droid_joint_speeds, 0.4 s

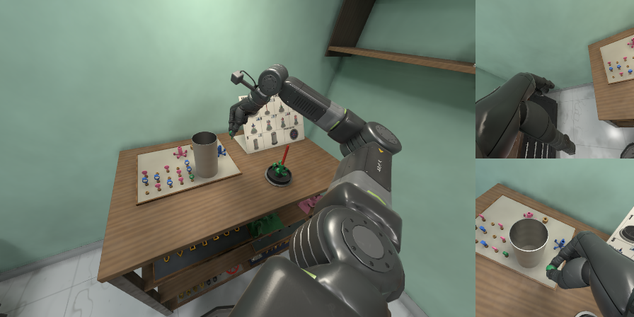R joints 105 91 -79 106 91 -77 45, 430 -448 236, 0 37 -93, 92 -36 -15, 0, tips 15 41 124, 17 51 125, 7 45 62, -10 43 56, -22 42 51. L joints 139 20 -67 89 97 -116 71, 367 50 510, 0 0 -100, -100 0 0, 96, tips 15 12 123, 21 -106 124, 4 -106 125, -13 -107 122, -28 -104 102. Torso joints 254. Head -49 37. Camera 94 -68 534, 48 -60 -64, -75 -66 6

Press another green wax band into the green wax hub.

[0.10, 0.29, -0.09, -0.44, 0.23, -0.09, -0.79, 1.00, 0.000, 0.000, 0.000, 0.000, 0.000, 0.000, 0.000, 0.000, 0.000, 0.000, 0.000, 0.000, 0.000, 0.000, 0.000, 0.03, -0.01, 0.01, -0.04, 0.00, -0.02, -0.02, 0.00, 0.000, 0.000, 0.000, 0.000, 0.000, 0.000, 0.000, 0.000, 0.000, 0.000, 0.000, 0.000, 0.000, 0.000, 0.000, -0.011, 0.00, 0.00]
